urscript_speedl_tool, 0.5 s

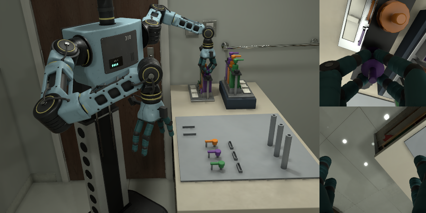R -39 472 766, 0 100 0, 63 0 78, 112, tips 19 -66 131, 19 66 131, -19 66 131, -19 -66 131. L 255 546 1633, 0 100 0, 94 0 34, 2, tips 19 9 130, 19 -10 130, -19 -10 130, -19 10 130. Base. Camera 720, -2 43 90, 100 4 0

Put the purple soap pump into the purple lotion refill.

speedl(in_tool([0.000, 0.000, 0.000, 0.00, 0.00, 0.00]), a=5) # right
rq_move(0) # right
set_thumb([0.000, 0.000, 0.000]) # right
set_index([0.000, 0.000, 0.000]) # right
set_middle([0.000, 0.000, 0.000]) # right
set_ring([0.000, 0.000, 0.000]) # right
speedl(in_tool([-0.002, -0.001, -0.002, 0.00, 0.00, 0.03]), a=5) # left
rq_move(245) # left
set_thumb([0.002, 0.017, 0.007]) # left
set_index([-0.008, -0.025, 0.010]) # left
set_middle([-0.008, -0.026, 0.010]) # left
set_ring([-0.008, 0.026, 0.010]) # left
set_base([0.000, 0.000, 0.000])
